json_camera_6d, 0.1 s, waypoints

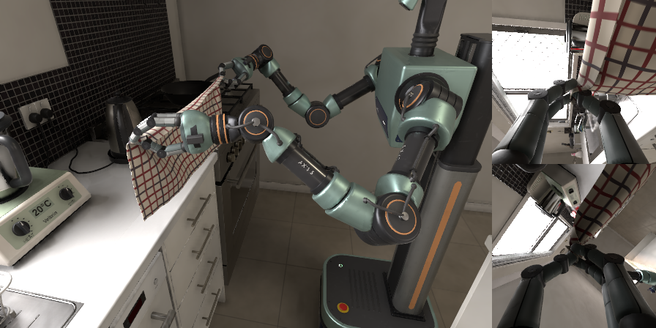R -80 -283 1010, -59 55 -59, 66 75 3, 0, tips 0 -3 141, 12 4 144, -12 5 144. L -213 -51 600, -99 11 3, 11 87 49, 0, tips 0 3 146, 12 -3 147, -12 -5 147. Camera 1432, -2 -87 -49
{"right": {"position": [-0.080, -0.283, 1.010], "rotation": [-0.459, 0.374, 0.806, 0.664, 0.747, 0.031], "gripper": 0.000, "thumb": [0.000, -0.003, 0.141], "index": [0.012, 0.004, 0.144], "middle": [-0.012, 0.005, 0.144]}, "left": {"position": [-0.213, -0.051, 0.600], "rotation": [-0.023, -0.489, 0.872, 0.110, 0.866, 0.488], "gripper": 0.000, "thumb": [0.000, 0.003, 0.146], "index": [0.012, -0.003, 0.147], "middle": [-0.012, -0.005, 0.147]}}

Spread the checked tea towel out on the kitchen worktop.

{"right": {"position": [-0.080, -0.283, 1.011], "rotation": [-0.457, 0.380, 0.804, 0.668, 0.744, 0.028], "gripper": 0.000, "thumb": [0.000, 0.017, 0.128], "index": [0.012, -0.013, 0.134], "middle": [-0.012, -0.013, 0.135]}, "left": {"position": [-0.212, -0.051, 0.602], "rotation": [-0.016, -0.494, 0.869, 0.113, 0.863, 0.492], "gripper": 0.000, "thumb": [0.000, -0.029, 0.123], "index": [0.012, 0.021, 0.132], "middle": [-0.012, 0.021, 0.132]}}
